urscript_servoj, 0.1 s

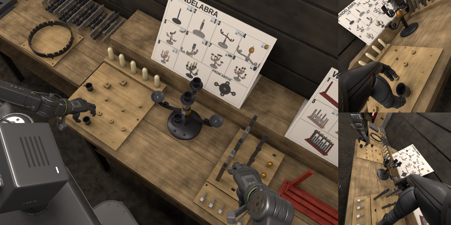R joints -40 118 43 109 131 -51 -35, 471 -225 324, 0 0 -100, 44 90 0, 81, tips 13 -10 103, 18 89 104, 3 89 105, -11 90 102, -24 88 86. L joints 79 110 -131 138 3 -32 73, 268 360 53, 1 -1 -100, -100 2 -1, 46, tips 12 -10 104, 20 -69 105, 6 -69 105, -8 -34 56, -18 -33 50. Torso joints 783. Base. Camera 188 -290 1190, 28 37 -89, 80 -59 1
servoj([-0.6957, 2.0638, 0.7570, 1.9079, 2.2810, -0.8887, -0.6142]) # right
rq_move(0) # right
set_thumb([0.013, -0.010, 0.103]) # right
set_index([0.018, 0.089, 0.104]) # right
set_middle([0.003, 0.089, 0.105]) # right
set_ring([-0.011, 0.090, 0.102]) # right
set_little([-0.024, 0.088, 0.086]) # right
servoj([1.3708, 1.9233, -2.2937, 2.4144, 0.0579, -0.5635, 1.2762]) # left
rq_move(109) # left
set_thumb([0.012, -0.010, 0.104]) # left
set_index([0.020, -0.069, 0.105]) # left
set_middle([0.006, -0.069, 0.105]) # left
set_ring([-0.008, -0.034, 0.056]) # left
set_little([-0.018, -0.033, 0.050]) # left
set_torso([0.783])
set_base([0.000, 0.000, 0.0000])

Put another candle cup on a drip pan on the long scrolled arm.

servoj([-0.6936, 2.0626, 0.7566, 1.9097, 2.2800, -0.8891, -0.6128]) # right
servoj([1.3682, 1.9224, -2.2971, 2.4115, 0.0514, -0.5617, 1.2797]) # left
set_middle([0.005, -0.068, 0.105]) # left
set_ring([-0.008, -0.034, 0.055]) # left
set_base([0.000, 0.000, 0.0001])
